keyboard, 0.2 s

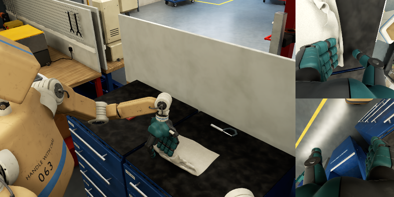R 170 822 420, 0 100 0, 7 0 100, 156, tips 0 -96 181, 43 93 184, 14 93 184, -14 93 184, -43 93 184. L -14 967 1102, -13 99 -10, -78 -17 -60, 51, tips 0 40 181, 43 -37 184, 14 -37 184, -14 -37 184, -43 -37 184. Camera 1001, -4 52 86, 100 7 0

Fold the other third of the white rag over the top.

-
